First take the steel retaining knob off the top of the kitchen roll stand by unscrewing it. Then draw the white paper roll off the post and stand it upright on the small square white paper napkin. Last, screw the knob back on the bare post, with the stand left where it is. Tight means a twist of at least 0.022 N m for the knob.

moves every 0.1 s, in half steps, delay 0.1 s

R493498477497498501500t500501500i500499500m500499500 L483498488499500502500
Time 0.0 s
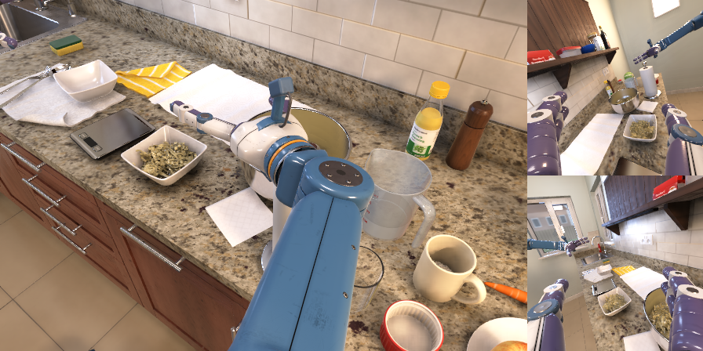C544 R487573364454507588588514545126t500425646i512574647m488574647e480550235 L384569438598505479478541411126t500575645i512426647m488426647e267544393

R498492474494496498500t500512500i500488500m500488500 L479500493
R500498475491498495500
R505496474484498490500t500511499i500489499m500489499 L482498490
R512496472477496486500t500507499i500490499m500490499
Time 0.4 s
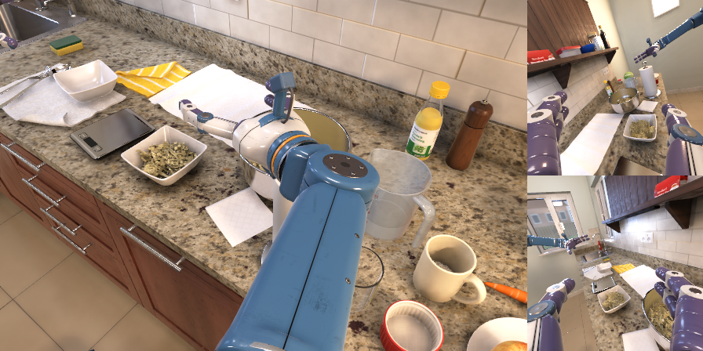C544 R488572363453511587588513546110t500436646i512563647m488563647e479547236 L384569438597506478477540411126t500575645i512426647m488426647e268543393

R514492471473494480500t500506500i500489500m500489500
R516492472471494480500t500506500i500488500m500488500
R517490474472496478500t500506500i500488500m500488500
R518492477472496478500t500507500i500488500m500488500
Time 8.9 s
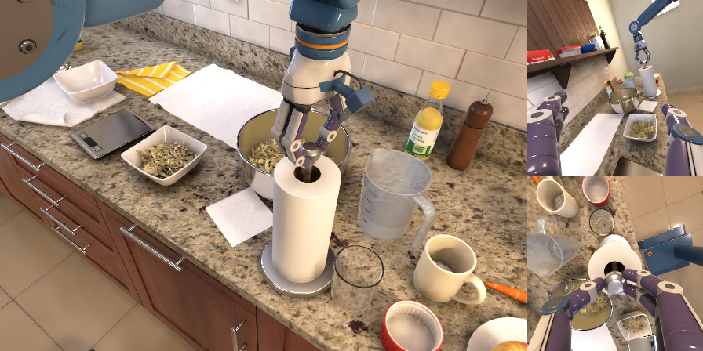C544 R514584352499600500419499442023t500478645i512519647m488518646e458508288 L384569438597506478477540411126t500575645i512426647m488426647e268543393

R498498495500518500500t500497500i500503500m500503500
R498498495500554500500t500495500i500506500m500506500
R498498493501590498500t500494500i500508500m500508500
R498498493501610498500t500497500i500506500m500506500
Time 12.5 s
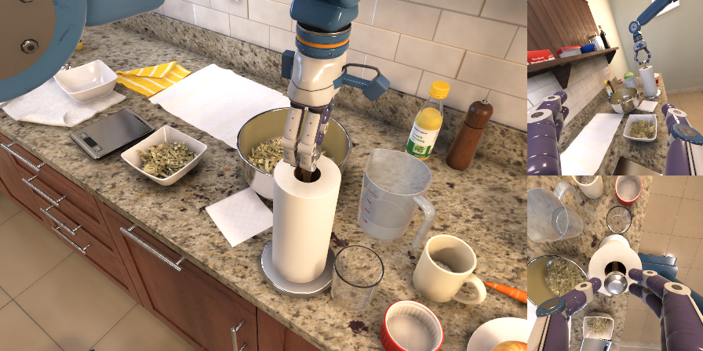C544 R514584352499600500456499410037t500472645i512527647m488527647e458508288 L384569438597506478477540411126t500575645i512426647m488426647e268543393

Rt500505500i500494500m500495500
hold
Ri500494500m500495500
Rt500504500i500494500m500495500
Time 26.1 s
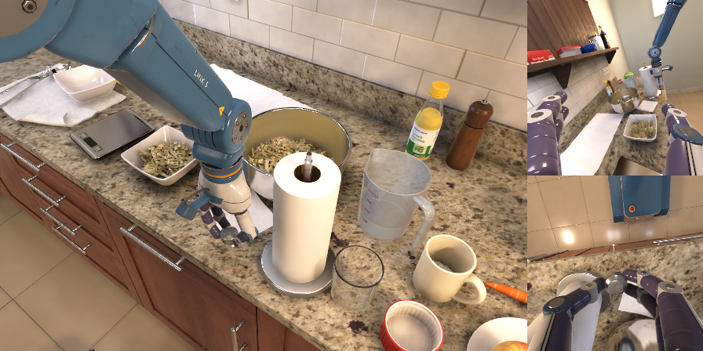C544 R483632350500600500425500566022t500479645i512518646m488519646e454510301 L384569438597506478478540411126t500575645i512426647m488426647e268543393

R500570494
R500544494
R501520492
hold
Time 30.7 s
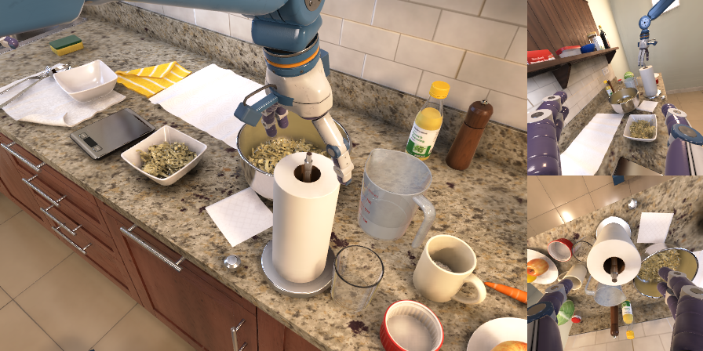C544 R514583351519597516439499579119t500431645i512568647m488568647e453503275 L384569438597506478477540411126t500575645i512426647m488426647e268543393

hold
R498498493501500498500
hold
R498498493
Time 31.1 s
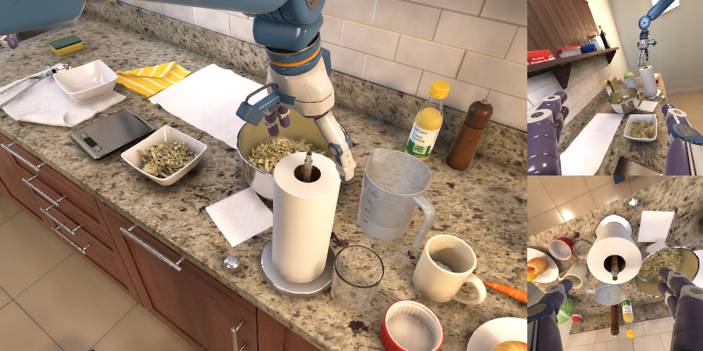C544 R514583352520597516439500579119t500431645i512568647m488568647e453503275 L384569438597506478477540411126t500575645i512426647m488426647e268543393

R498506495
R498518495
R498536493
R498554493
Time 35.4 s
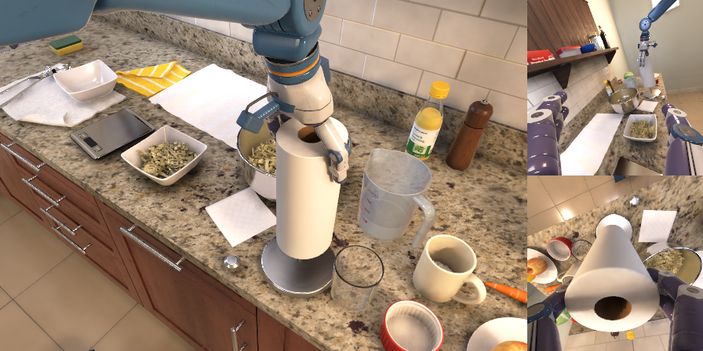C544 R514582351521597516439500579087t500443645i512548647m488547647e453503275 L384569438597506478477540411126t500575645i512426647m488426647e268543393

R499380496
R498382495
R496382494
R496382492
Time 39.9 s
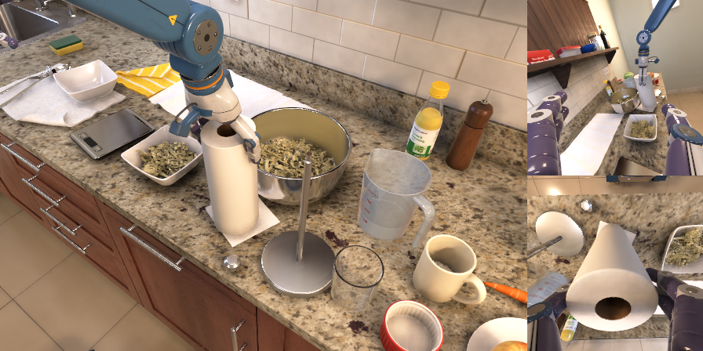C544 R483604379514596522417499556085t500444646i512547647m488546647e430502307 L384569438597506478477540411126t500575645i512426647m488426647e268543393

R500504500
R498506499
R498508499
R497508497
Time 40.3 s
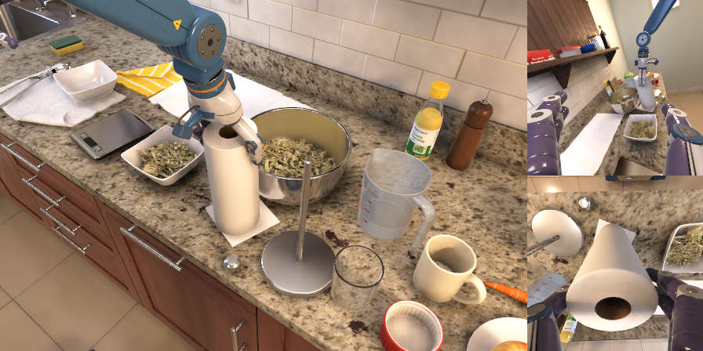C544 R483606380514596522417499556085t500444646i512547647m488546647e431503308 L384569438597506478477540411126t500575645i512426647m488426647e268543393

R497506497
R495508496
R497498497
L484498490
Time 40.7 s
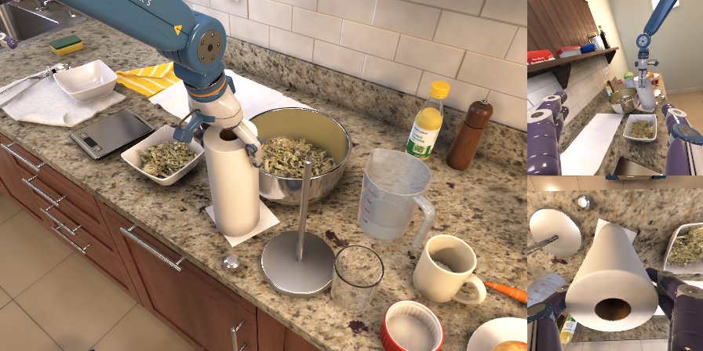C544 R483607380515596523417499556085t500444646i512547646m488546647e432503309 L384569438597506478477540411126t500575645i512426647m488426647e268543393

hold
hold
hold
hold
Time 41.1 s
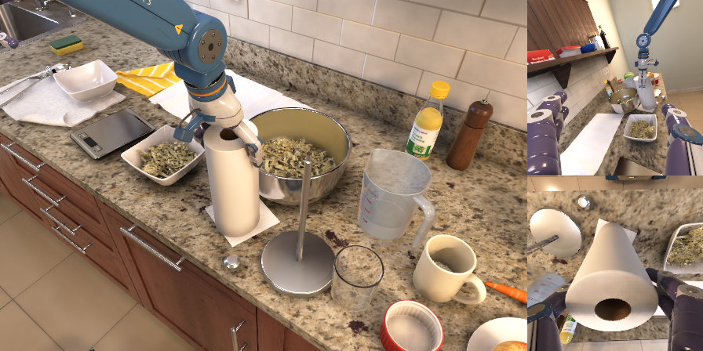C544 R483607380514596522417499556085t500444646i512547646m488546647e432503309 L384569438597506478477540411126t500575645i512426647m488426647e268543393

Rt500505500i500497500m500495499
Rt500501500i500500501m500500501
Rt500498500i500502500m500502500
R497498497t500496500i500504500m500504500
Rt500489500i500513500m500513500
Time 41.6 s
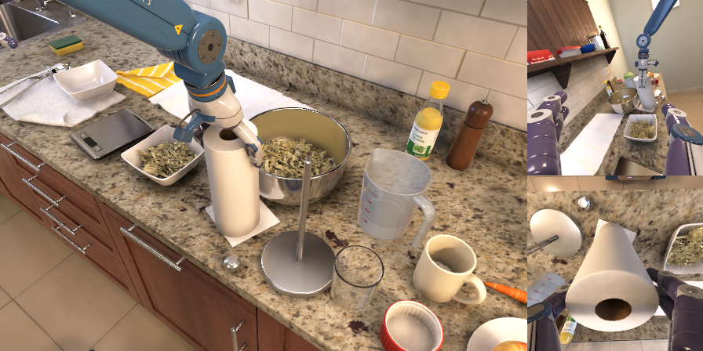C544 R483607380514596522417499556088t500443645i512548647m488547647e432503309 L384569438597506478477540411126t500575645i512426647m488426647e268543393

Rt500479498i500524499m500526499
Rt500485500i500518500m500519500
Ri500512500m500512500
Rt500497500i500505500m500504500
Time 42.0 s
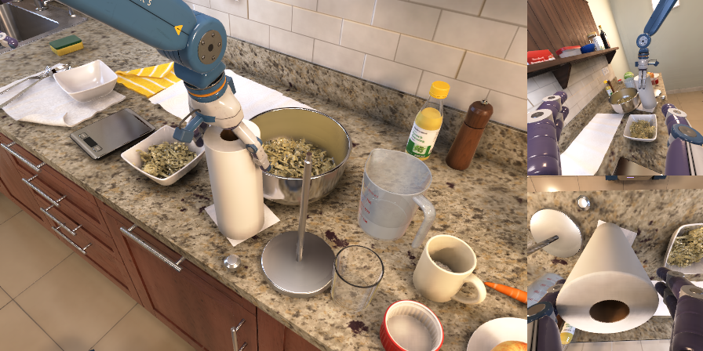C544 R483607380514596522417499556126t500424644i512568647m488569647e432503309 L384569438597506478477540411126t500575645i512426647m488426647e268543393

Rt500498499
Rt500500499
Rt500502501
R495490496
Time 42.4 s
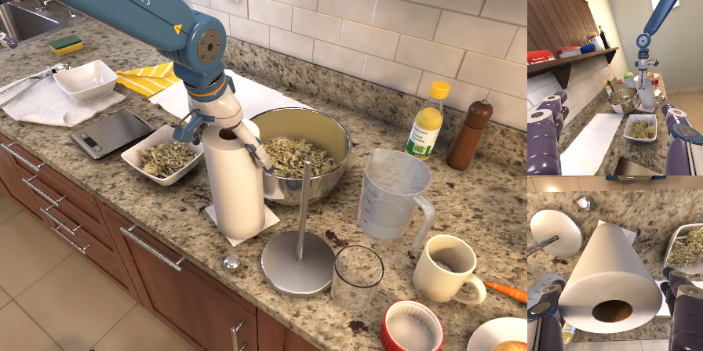C544 R483607380514596522417499556126t500421644i512573647m488573647e432503309 L384569438597506478477540411126t500575645i512426647m488426647e268543393

R492472491t500503502
R490446486t500503501
R486418478
R483412458499500504500
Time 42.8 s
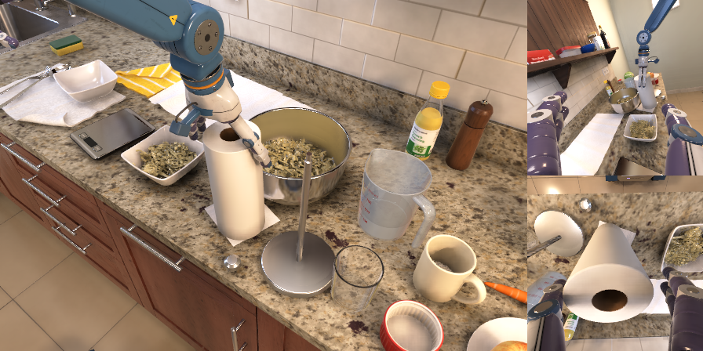C544 R482602379514596522417499556126t500424645i512574647m488573647e430501306 L384569439597506478477540411126t500575645i512426647m488426647e268543393

R480434428494502506500
R486478411489506507500
R494524405487506508500 L485498489
R502564418483508511500
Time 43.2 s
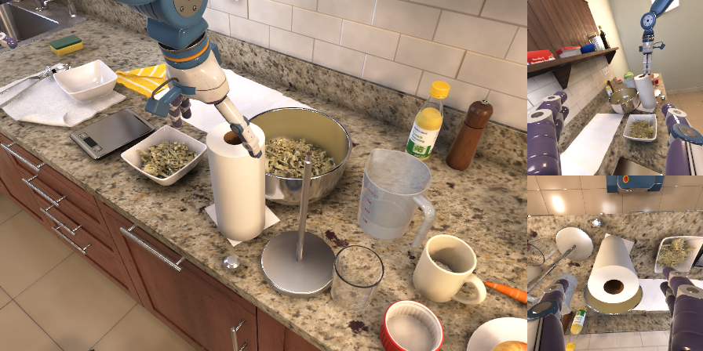C544 R479589366512597519418498558126t500425645i512574647m488573647e426495292 L384569438597506478477540411126t500575645i512426647m488426647e268543393

R509592437481508513500
R514604458482508511500
R516606472484508509500
R513590479487508508500
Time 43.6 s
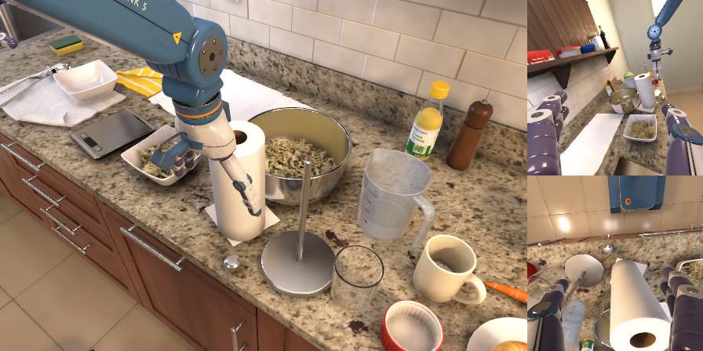C544 R480606353504600508421498562126t500425645i512573647m488573647e440498289 L384569438597506478477540411126t500575645i512426647m488426647e268543393

R511564485490506505500
R506536487
R501514492
hold
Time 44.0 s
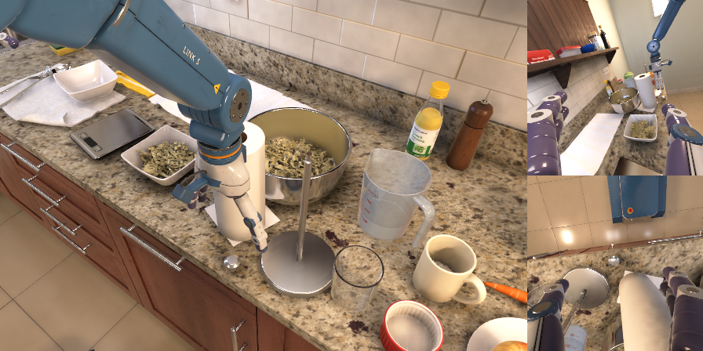C544 R483621350499600500424499565126t500425645i512573647m488573647e450505296 L384569439597506478477540411126t500575645i512426647m488426647e268543393

hold
hold
hold
R500498494
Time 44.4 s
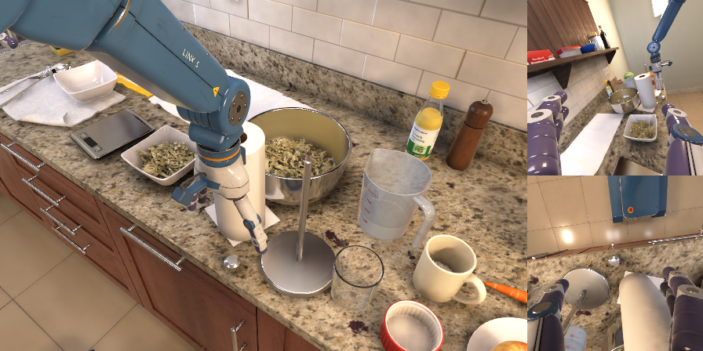C544 R482622350499600501424499565126t500425645i512573647m488573647e450505296 L384569438597506478477540411126t500575645i512426647m488426647e268543393

R503498492
hold
hold
hold
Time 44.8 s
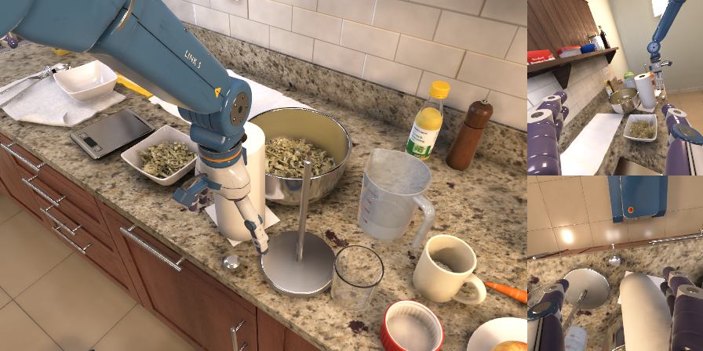C544 R483622350499600501424499565126t500425645i512573647m488573647e450505295 L384569438597506478477540411126t500575645i512426647m488426647e268543393

R499514496t500512500i500488500m500489500
R500530494
R500544494t500511499i500489499m500490499
R502550494498502499500t500507499i500490499m500491499
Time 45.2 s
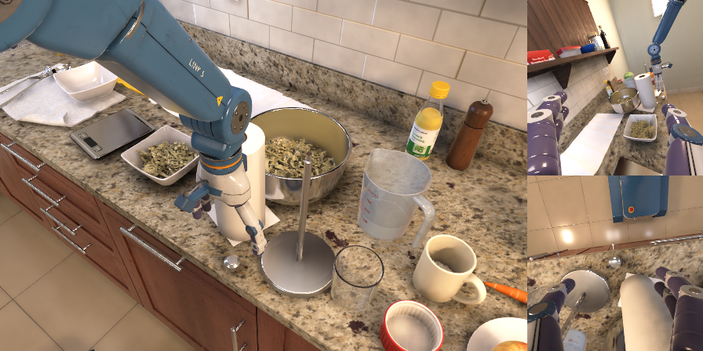C544 R483626350499600501424499565109t500436646i512563647m488563647e452507297 L384569438597506478477540411126t500575645i512426647m488426647e268543393

R500552494t500506500i500489500m500490500
R500552494t500506500i500488500m500489500
R500548494t500506500i500488500m500488500
R500544494t500507500i500488500m500489500
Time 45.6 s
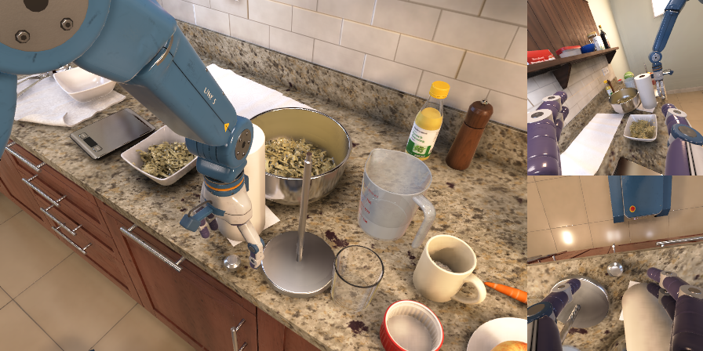C544 R483637350499600499424500565090t500443646i512550647m488551647e456512303 L384569438597506478477540411126t500575645i512426647m488426647e268543393

R500540494t500508500i500488500m500488500
R501540492t500508500i500488500m500488500
R500538494t500509500i500489500m500488500
R500532494t500509500i500495500m500495500
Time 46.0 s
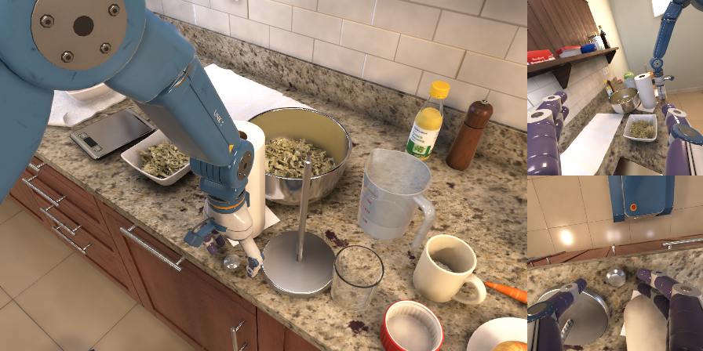C544 R483646350499600500424500565068t500452646i512536647m488538647e459518308 L384569438597506478477540411126t500575645i512426647m488426647e268543393

R500518494t500509500i500495500m500495500
Rt500511500m500496500
Rt500501500m500497500
Rt500504499i500495499m500494499
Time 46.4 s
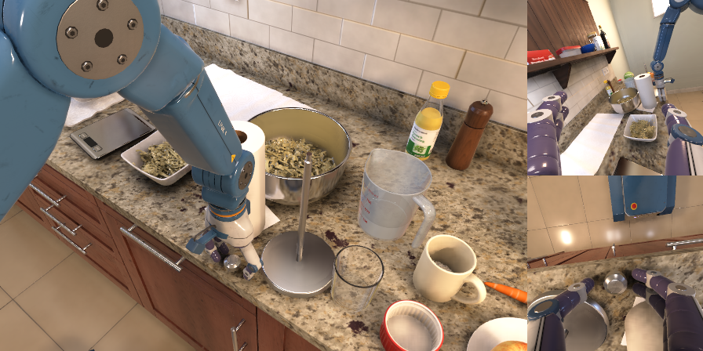C544 R483650350499600500424500565050t500464646i512531647m488531647e460521310 L384569438597506478477540411126t500575645i512426647m488426647e268543393

Rt500505500i500495500m500494500
Rt500505500i500495500
Rt500505500i500496500m500495500
Rt500505500i500495500m500495500
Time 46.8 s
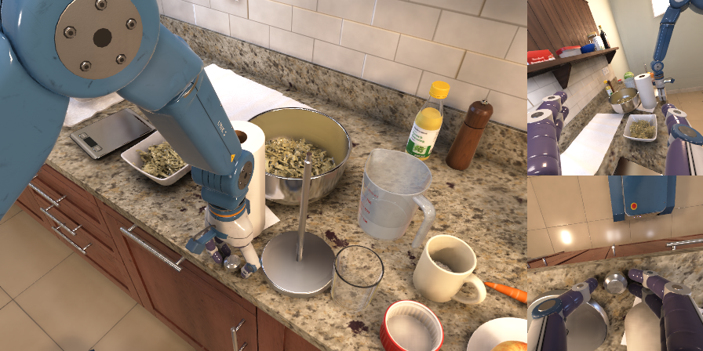C544 R483650350499600500424500565041t500468645i512526646m488526647e460520310 L384569438597506478477540411126t500575645i512426647m488426647e268543393

Rt500505500i500495500m500495500
Rt500505500m500495500
Rt500505500i500495500m500495500
Rt500505500i500495500m500495500
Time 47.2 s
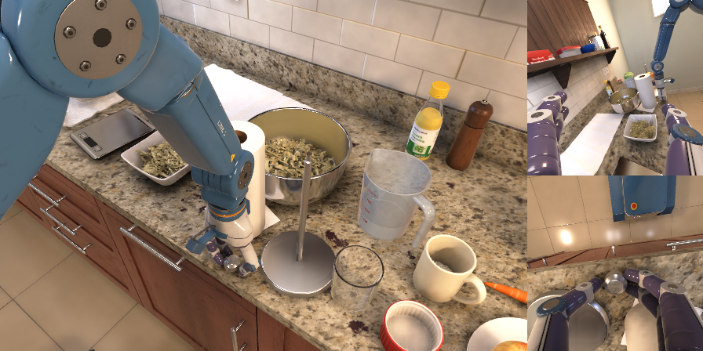C544 R483650350499600500424500565030t500473645i512521646m488520647e460520310 L384569438597506478477540411126t500575645i512426647m488426647e268543393

Rt500505500m500495500
Rt500499500i500500501m500498500
Rt500505499i500497499m500496499
Rt500510497i500492497m500492497
R500496494t500513495i500491496m500491496
R500480494t500512496
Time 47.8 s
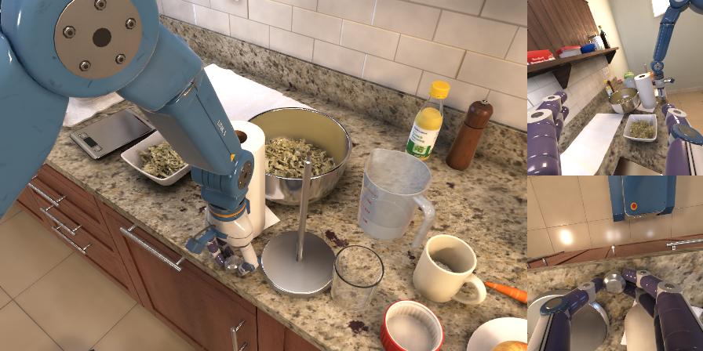C544 R483650350499600500424500565024t500476646i512518647m488517647e460520310 L384569438597506478477540411126t500575645i512426647m488426647e268543393

R500460494501498498500t500513496i500490497m500490497
R501436492501496498500
R501416492501492498500
R503402492501482498500t500514495i500489496m500489496
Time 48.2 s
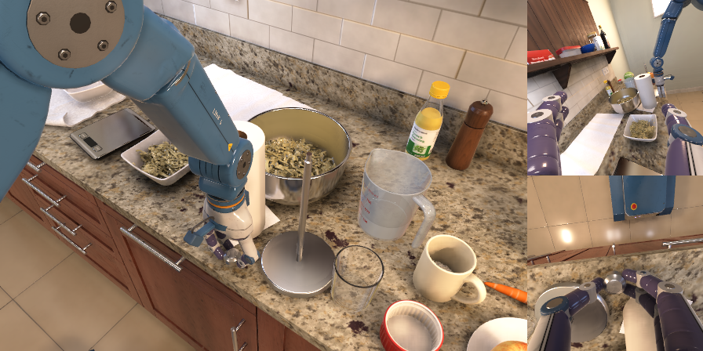C544 R483643350500600500423500564023t500477645i512517646m488517647e458516306 L384569439597506478477540411126t500575645i512426647m488426647e268543393

R503396492498470499500
R503392492498464499500
R503388492500464500500m500489496
R503384492500464500500
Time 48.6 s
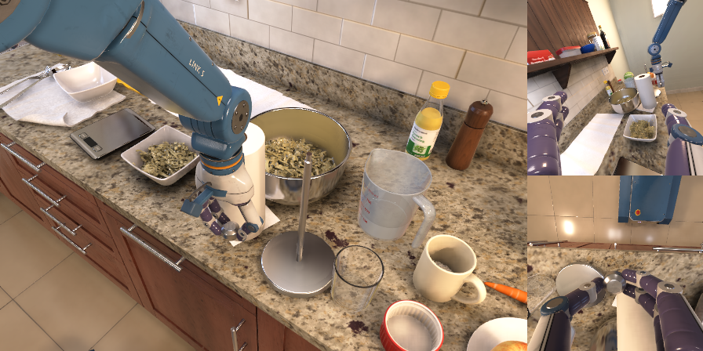C544 R484622349501600500413501549022t500477645i512517646m488516647e451505295 L384569438597506478477540411126t500575645i512426647m488426647e268543393

R503386491497466501500
R503384492497464501500
R504386493500464500500
R510398495500464500500
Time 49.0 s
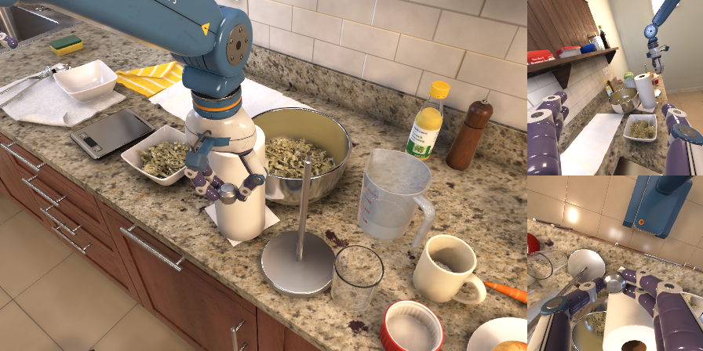C544 R484598348500600500403500524022t500477645i512517646m488516647e442499284 L384569438597506478477540411126t500575645i512426647m488426647e268543393

R518410496498462499500
R532424498498462499500
R544434500500464500500
R556446504499464502500
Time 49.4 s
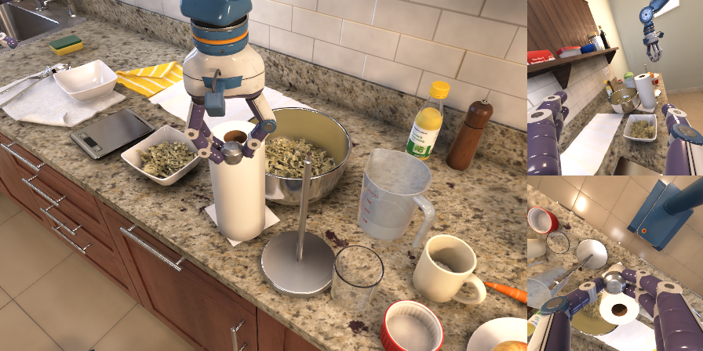C544 R488579348501600501400501497022t500477645i512517646m488516647e439497280 L384569438597506478477540411126t500575645i512426647m488426647e268543393

R562458504500464500500
R562468504498464499500
R556476502499464497500
R548484502501462498500
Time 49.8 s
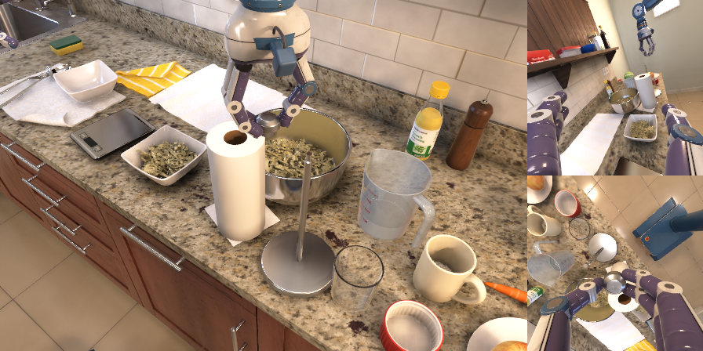C544 R501569350500600501404500471022t500477645i512517646m488516647e446500282 L384569438597506478477540411126t500575645i512426647m488426647e268543393

R538490500500466500500
R538498500500472500500
R538508500501480498500
R524516498501490498500
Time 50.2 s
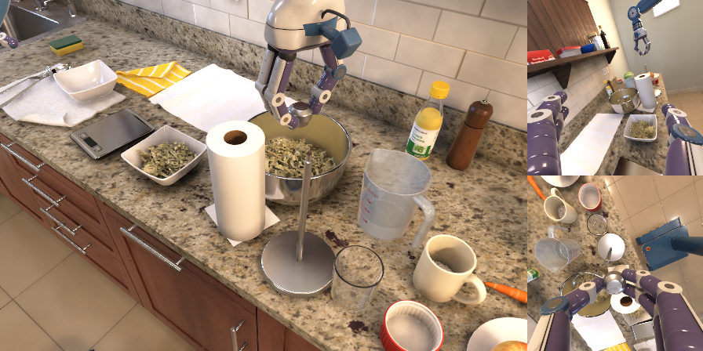C544 R511567351499600500415499448022t500477645i512517646m488516647e453504287 L384569438597506478477540411126t500575645i512426647m488426647e268543393

R508518496
R498512495
hold
hold
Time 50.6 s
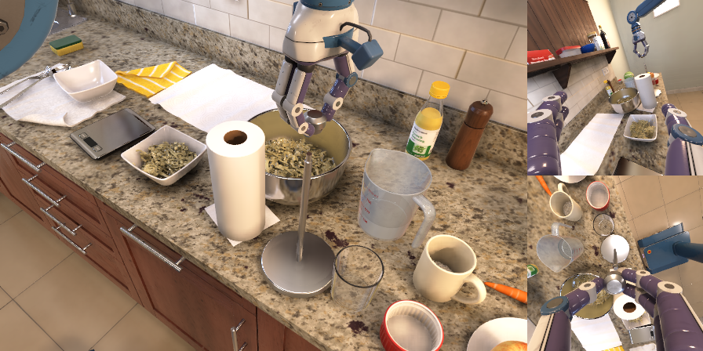C544 R514571352500600500417500444022t500477645i512517646m488516647e455506288 L384569438597506478477540411126t500575645i512426647m488426647e268543393

R496498494500500500500
hold
R498498493
hold
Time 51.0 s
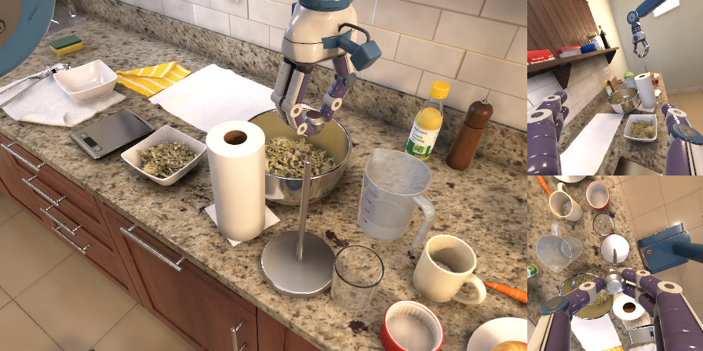C544 R514571352500600500417500444022t500477645i512517646m488516647e455506288 L384569438597506478477540411126t500575645i512426647m488426647e268543393

hold
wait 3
R495498496
hold
hold
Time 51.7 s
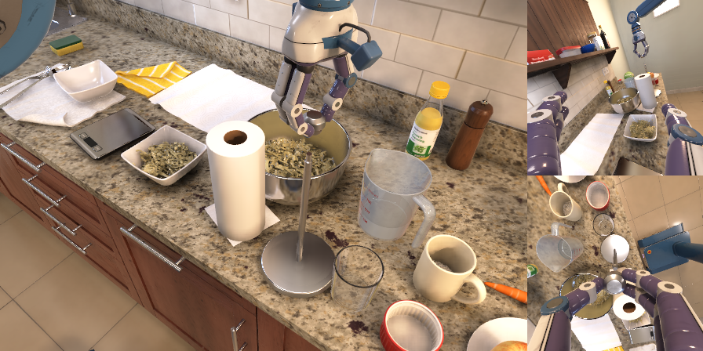C544 R514571352500600500417500444022t500477645i512517646m488516647e455506288 L384569438597506478477540411126t500575645i512426647m488426647e268543393

hold
R498500493
R498504493
R498508495
R496510494
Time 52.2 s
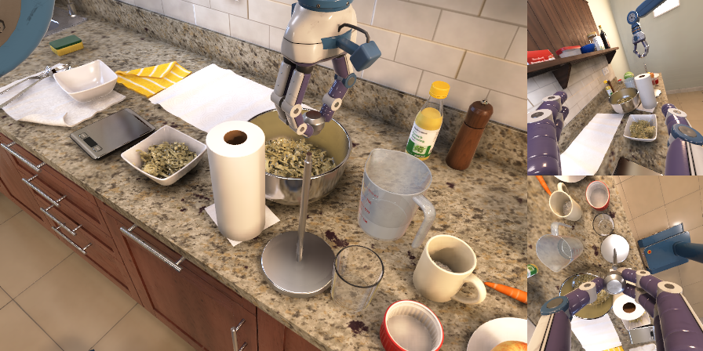C544 R514571352500600500417500444022t500477645i512517646m488516647e455506288 L384569438597506478477540411126t500575645i512426647m488426647e268543393

R496510494
R496510492
R498510493
R498508495
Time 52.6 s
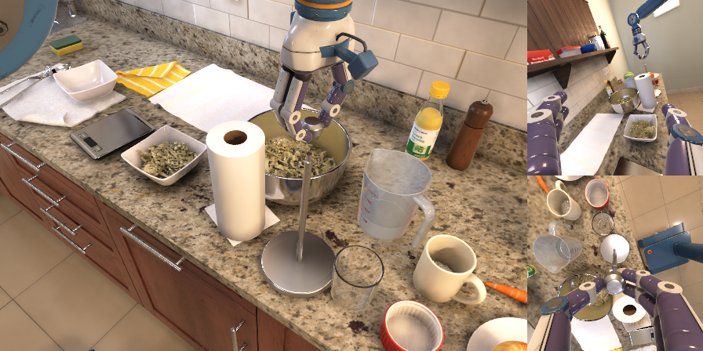C544 R514574352500600500417500444022t500477645i512517646m488516647e455506288 L384569438597506478477540411126t500575645i512426647m488426647e268543393

R496510494
R496510494
R498508493
R498508493
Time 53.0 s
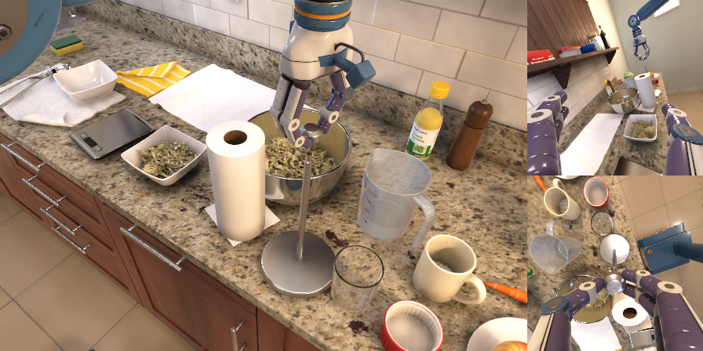C544 R514576352500600500417500444022t500477645i512517646m488516647e456507288 L384569438597506478477540411126t500575645i512426647m488426647e268543393

R498510495
R498510495
R498510495
R498510495
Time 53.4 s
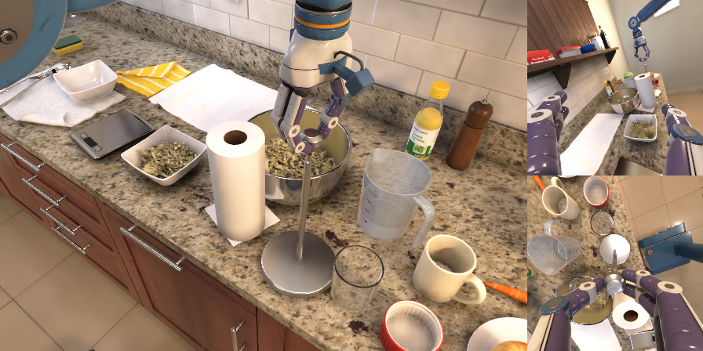C544 R514579352500600500417500444022t500477645i512517646m488516647e456507288 L384569438597506478477540411126t500575645i512426647m488426647e268543393

R498510493
R498508493
R496508492
R496510494
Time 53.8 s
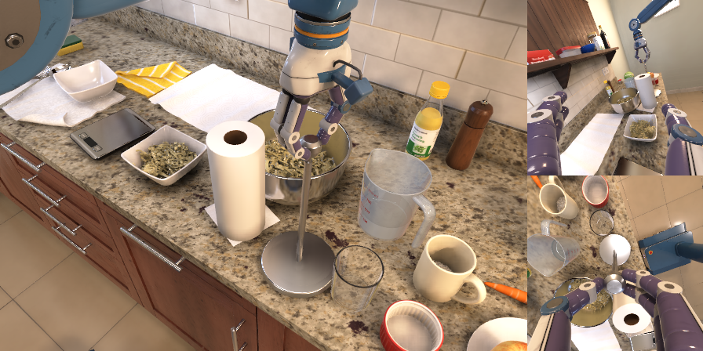C544 R514581352500600500417500444022t500477645i512517646m488516647e457507288 L384569438597506478477540411126t500575645i512426647m488426647e268543393

R498510495
R498510495
R498508495
R496498494 L484498490
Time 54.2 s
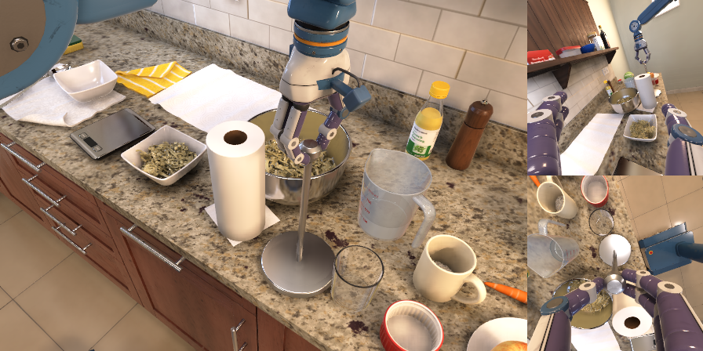C544 R514583352500600501417500444022t500477645i512517646m488516646e457508288 L384569438597506478477540411126t500575645i512426647m488426647e268543393

R498498495i500491497
hold
hold
hold
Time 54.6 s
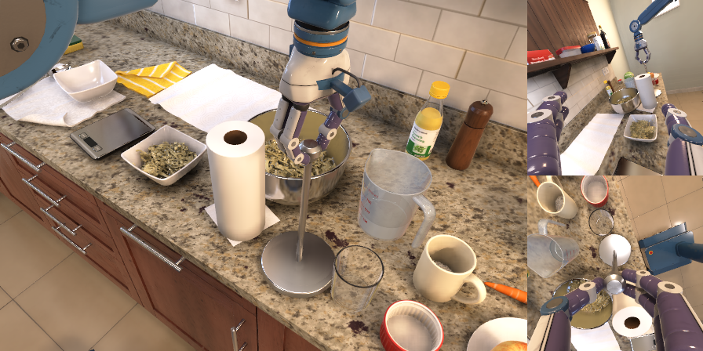C544 R514583352500600500417500444022t500477645i512517646m488516646e457508288 L385569438597506478477540411126t500575645i512426647m488426647e269542393

hold
R498500495500546500500
R498500495500592500500
R498500495500614500500
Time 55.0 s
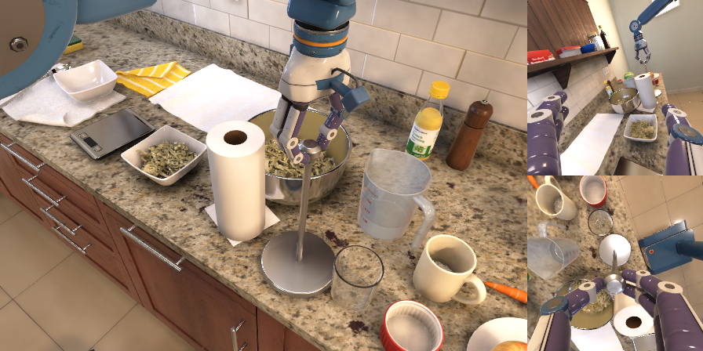C544 R514583352500600501412500453022t500477645i512517646m488516646e457508288 L384569438597506478477540411126t500575645i512426647m488426647e269542393

R498500495500614500500
R498500495500612500500
R498500493498616499500
R498500493498614499500
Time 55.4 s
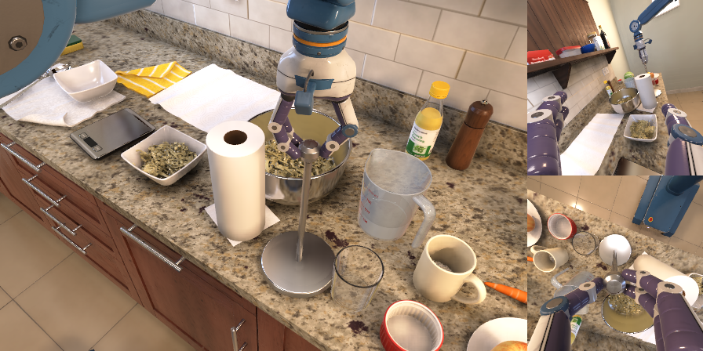C544 R514583352500600501406500533022t500477645i512517646m488516646e457508288 L384569438597506478477540411126t500575645i512426647m488426647e269542393

R496500492500616500500
R496500492500614500500
R496500492500614500500
R496500494500616500500
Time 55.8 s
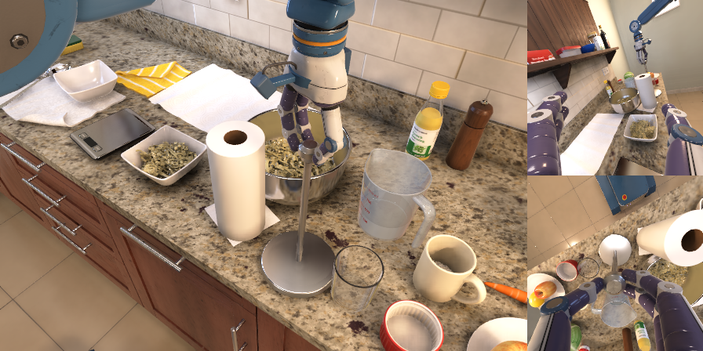C544 R514583352500600500460500591022t500477645i512517646m488516646e457508288 L384569439597506478477540411126t500575645i512426647m488426647e269542393

R496500494500616500500
R496500492500616500500
R496500494500616500500
R496500494500614500500
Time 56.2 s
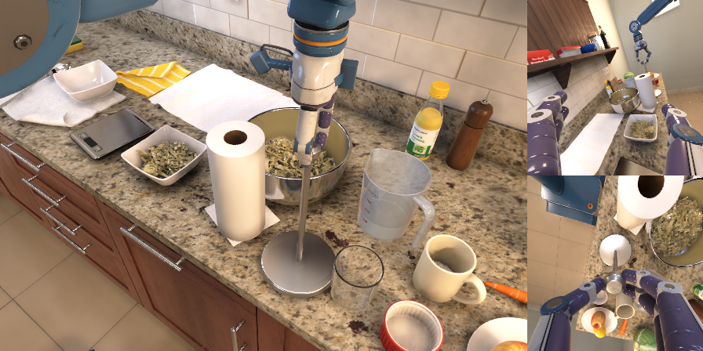C544 R514583352500600499540500592022t500477645i512517646m488516646e457508288 L384569438597506478477540411126t500575645i512426647m488426647e269542393

R496500494500616500500 L480498489
R496500494500614500500
R496500494500614500500
R496500494500616500500
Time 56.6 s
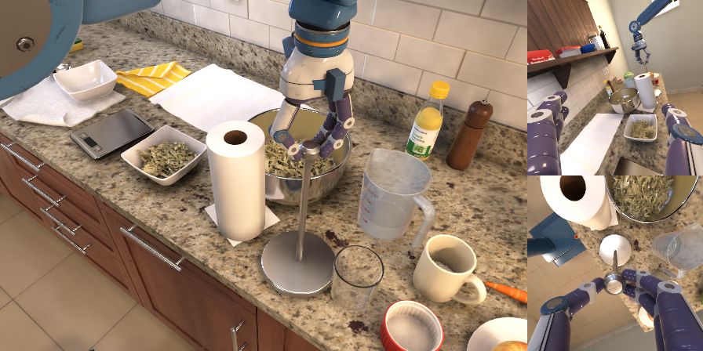C544 R514583352500600499594501534022t500477645i512517646m488517646e457508288 L384569438597506478477540411126t500575645i512426647m488426647e268542393

R495500496500614500500
R495500496500616500500t500513496i500491498
R497500497500614500500
R497500497500614500500
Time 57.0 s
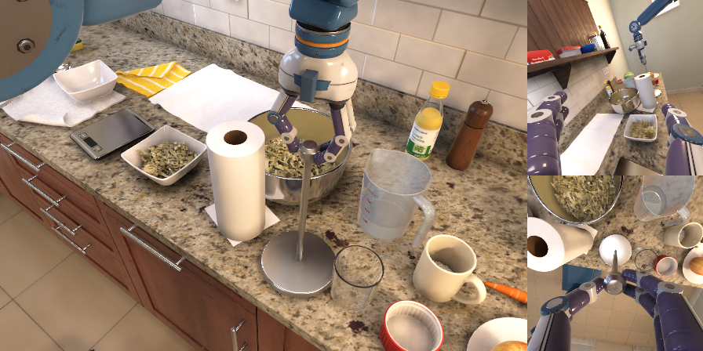C544 R514583352499600500588501452022t500478645i512517646m488517646e458508288 L384569438597506478477540411126t500575645i512426647m488426647e268542393

R497500497500614500500
R497500497500616500500
R497500497500612500500
R497500497500614500500
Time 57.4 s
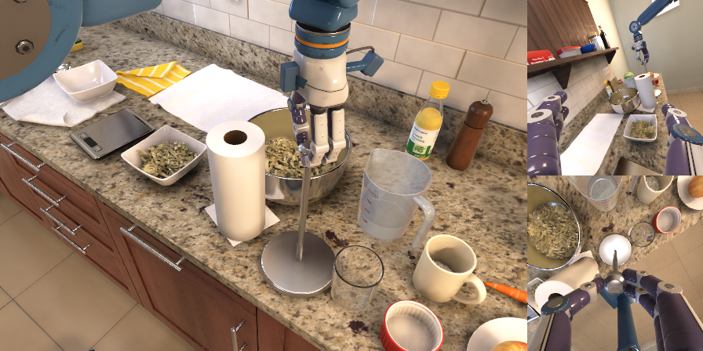C544 R514584352499600500525500403022t500478645i512518647m488517647e458508288 L384569438597506478477540411126t500575645i512426647m488426647e268542393

R497500497500606500500
R497500497500570500500
hold
hold
